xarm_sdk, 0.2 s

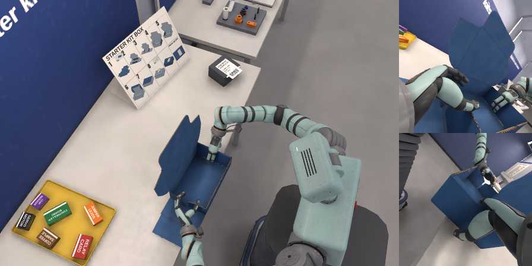R 515 -134 818, 1 7 -100, 7 100 8, 29, tips 13 19 104, 18 61 105, 3 61 105. L 524 101 880, -6 -99 -11, -100 7 -6, 48, tips 13 -9 105, 18 -69 105, 3 -69 105. Base. Camera 321 509 2137, 19 -47 -86, -92 -38 0
right.set_servo_cartesian([515.4, -134.2, 818.5, 175.7, 0.3, 176.2])
right.set_gripper_position(310)
right.move_thumb(12.7, 18.8, 104.5)
right.move_index(17.6, 61.0, 105.4)
right.move_middle(3.0, 60.6, 105.4)
left.set_servo_cartesian([524.4, 101.5, 879.8, -151.1, -83.0, -122.5])
left.set_gripper_position(505)
left.move_thumb(12.7, -8.9, 104.7)
left.move_index(17.7, -69.3, 105.4)
left.move_middle(3.3, -69.4, 104.8)
base.move(0.0, 0.0, 0.0)

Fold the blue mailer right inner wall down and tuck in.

right.set_servo_cartesian([515.9, -134.2, 817.1, 175.6, 0.2, 176.2])
right.set_gripper_position(298)
right.move_thumb(12.8, 20.2, 104.5)
right.move_index(17.6, 59.2, 105.4)
right.move_middle(2.8, 59.3, 105.3)
left.set_servo_cartesian([525.2, 101.5, 874.6, -159.0, -83.6, -114.6])
left.set_gripper_position(509)
left.move_thumb(10.7, -8.5, 104.5)
left.move_index(17.6, -69.0, 105.4)
left.move_middle(0.3, -69.4, 105.8)
base.move(0.0, 0.1, 0.0)
